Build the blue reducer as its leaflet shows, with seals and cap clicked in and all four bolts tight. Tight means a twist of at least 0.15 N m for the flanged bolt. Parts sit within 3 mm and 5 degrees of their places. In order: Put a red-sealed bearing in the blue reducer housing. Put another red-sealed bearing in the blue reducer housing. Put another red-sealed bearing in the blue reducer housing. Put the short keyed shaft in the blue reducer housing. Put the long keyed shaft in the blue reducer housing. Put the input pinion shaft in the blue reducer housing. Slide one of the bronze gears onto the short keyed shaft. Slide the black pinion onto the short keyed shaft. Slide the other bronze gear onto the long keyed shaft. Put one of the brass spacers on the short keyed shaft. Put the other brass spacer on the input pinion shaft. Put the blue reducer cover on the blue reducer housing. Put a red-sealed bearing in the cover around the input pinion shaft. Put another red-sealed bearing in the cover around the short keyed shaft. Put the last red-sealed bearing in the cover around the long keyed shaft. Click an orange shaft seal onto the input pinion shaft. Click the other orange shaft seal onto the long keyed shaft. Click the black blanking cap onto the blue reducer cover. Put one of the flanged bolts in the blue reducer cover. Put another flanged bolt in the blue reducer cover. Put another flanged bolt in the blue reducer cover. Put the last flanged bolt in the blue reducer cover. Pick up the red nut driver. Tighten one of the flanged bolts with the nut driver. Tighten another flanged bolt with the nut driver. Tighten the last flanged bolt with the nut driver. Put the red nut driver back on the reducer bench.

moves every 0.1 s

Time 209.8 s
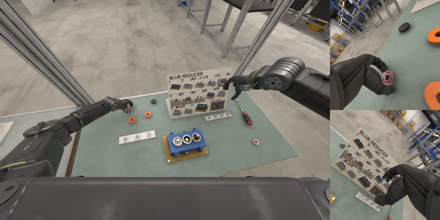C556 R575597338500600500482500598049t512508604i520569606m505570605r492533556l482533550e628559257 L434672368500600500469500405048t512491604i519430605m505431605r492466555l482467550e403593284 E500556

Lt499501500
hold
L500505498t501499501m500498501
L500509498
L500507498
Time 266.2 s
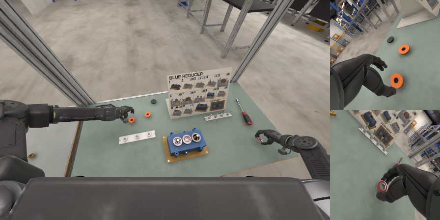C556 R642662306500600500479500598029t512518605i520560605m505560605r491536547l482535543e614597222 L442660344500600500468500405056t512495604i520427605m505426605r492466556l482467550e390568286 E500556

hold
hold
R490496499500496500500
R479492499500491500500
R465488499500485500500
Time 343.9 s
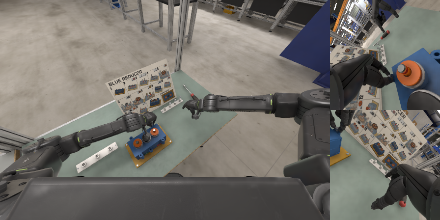C556 R536645343500600500441500581051t513496604i513582606m505537563r492534556l482533550e607563292 L481649326492599510437503422001t518471605i517453606m505462552r492464547l482465543e400601273 E500556

R480499540t500512500i500491499 L499500499500500500500t501501500i501499500
R475499550t500512500i500491500 L499494499500498499500t500499500i500501500
R473499555t500513500i500489500e452492534 L499484500499496498500t500500499i500500499
R472498556t500511500i500488500 L496471504498493497500t499505499i500493499m500501502r500500501l500500501
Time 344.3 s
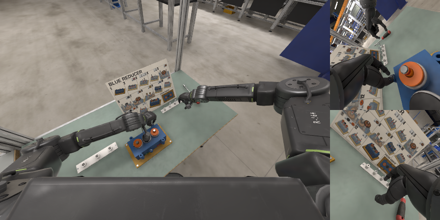C556 R528645360500600499441501581026t513513605i513566606m505537563r492534556l482533550e595562301 L481646326493599510439504421003t518472604i518452606m505462552r492464547l482465543e400601273 E500556

R472497556t500509500i500489500 L492461510496488496500t497506500i498491500m500501505r500502503l500502502
R474500551t500507500i500494500 L488459515495484495500t496505500i497493500m500502506r500502506l501503503
R478505544t500502500i500496500 L487463518494484495500i496497500m500501506r500501504l501501504
R484509531 L488471517495486495500t497501500m500500505
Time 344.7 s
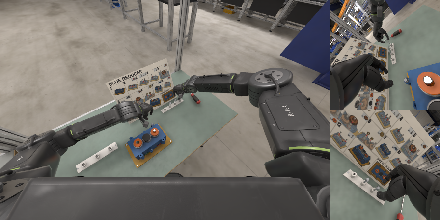C556 R520646376500600499441501581015t513520605i513558606m505537563r492534556l482533550e578562309 L478633330498600503453502412011t514478604i515443605m505464560r492466552l482467547e400597275 E500556

R491511518t500504499i500493499m500500499r500500499l500500499 L491479513496490497500i498500500r500500502l500500502
R497511506t500502500i500499500m501500500l499500500 L494486508498493498500
Rm501500500l500500501 Lr500500502l500500501
Rm500500501l500500501 Ll500500502
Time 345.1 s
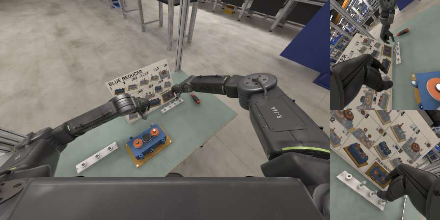C556 R519649379500600500441500581012t513522605i513556606m506537562r492534555l482533550e573567310 L476629333500600500460500408012t513478604i513443606m505464562r492466554l482467549e399596277 E500556

R501501499 Li499500500r500500501
hold
Lr500501501
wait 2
R500499497
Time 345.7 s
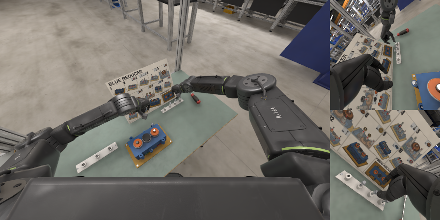C556 R519649379500600500441500581012t513522605i513556606m505537563r492534555l482533551e573567310 L476629333500600501460501408012t513478604i513443606m505464562r492466556l482467550e399596277 E500556

hold
L502499499
hold
hold
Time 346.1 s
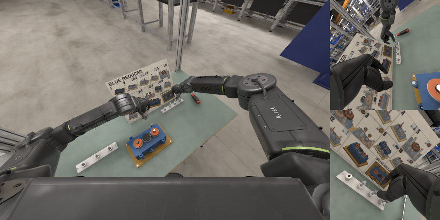C556 R519649379500600500441500581012t513522605i513556606m505537563r492534555l482533551e573567310 L476629334500600501460501408012t513478604i513443606m505464562r492466556l482467550e400596277 E500556

hold
L500500499
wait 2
R503506500
R505514502
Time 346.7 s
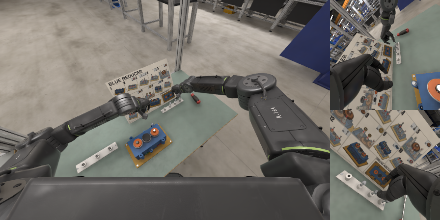C556 R519650379500600500441500581012t513522605i513556606m505537563r492534555l482533551e573567310 L476629334500600501460501408012t513478604i513443606m505464562r492466556l482467550e400596277 E500556

R504521502
R503522501
R501519499
R501515498
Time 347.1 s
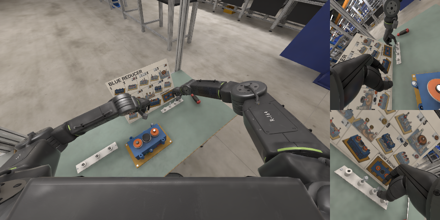C556 R520657380500600500441500581012t513522605i513556606m505537563r492534555l482533551e570574309 L476629334500600501460501408012t513478604i513443606m505464562r492466556l482467550e399596277 E500556

R501509498
hold
R500501498
hold
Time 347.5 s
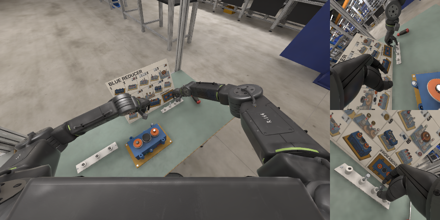C556 R520659380500600500441500581012t513522605i513556606m505537563r492534555l482533551e569576309 L476629334500600501460501408012t513478604i513443606m505464562r492466556l482467550e400596277 E500556

hold
Rt500506500i500494500
hold
Rt499506500i500493500
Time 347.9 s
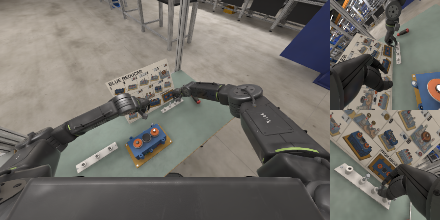C556 R520659380500600500441500581005t513526605i513551606m505537563r492534555l482533551e569576309 L476629334500600501460501408012t513478604i513443606m505464562r492466556l482467550e400596277 E500556

Rt500505500i501493500
hold
Rt501506498i501493497m500500499l500500499
Rt501509497i501492496m500500497r500500498l501500498
